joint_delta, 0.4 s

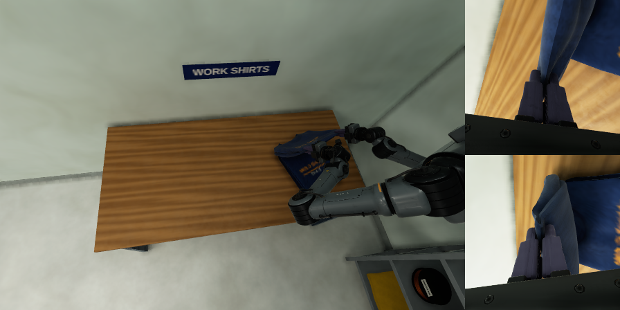R joints -19 5 -33 113 43 -51 -103, 396 -114 281, 62 0 -79, -79 1 -62, 8. L joints 25 39 -87 113 34 -70 146, 397 111 280, 61 -1 -79, -79 0 -61, 8. Torso joints 742. Base. Camera 173 792 1271, 35 -28 -89, -50 -86 8

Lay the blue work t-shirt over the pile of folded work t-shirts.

R461509497496480565527499 L566485352483645512476499
